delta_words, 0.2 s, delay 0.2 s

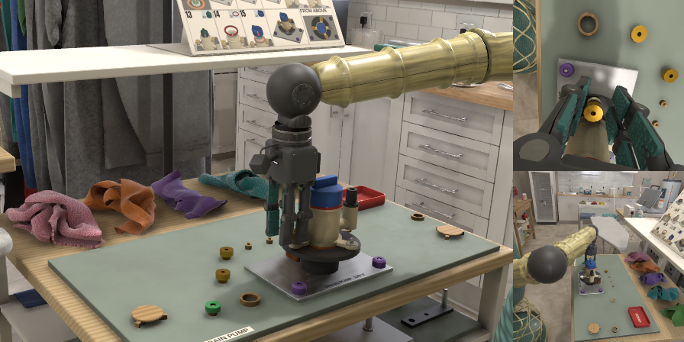R 66 427 1056, 0 100 0, -47 0 88, 32. Camera 533, 1 30 95, 100 -3 0

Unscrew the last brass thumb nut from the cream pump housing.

R left 2 down 1 away 10 cw 39
